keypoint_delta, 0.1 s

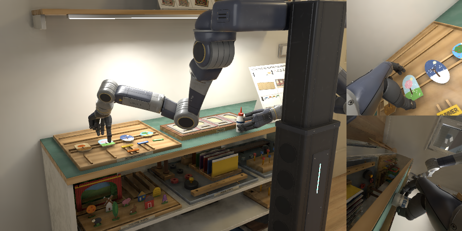R 312 466 1435, -73 38 57, -62 1 -79, 32, tips 15 21 125, 24 67 126, 7 68 126, -10 42 58, -21 41 53. L -285 452 1275, 0 100 0, 53 0 -85, 86, tips 15 4 124, 24 -97 126, 7 -97 125, -10 -40 66, -21 -39 59. Base. Camera 1337, 0 28 96, 100 1 0

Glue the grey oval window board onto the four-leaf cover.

R500500500503500503497500496t500498500i499503500m500502499r500500500l500500500 L500500500502500496498500504t500501500i500500500m500500500r500500500l500500500 B500500500
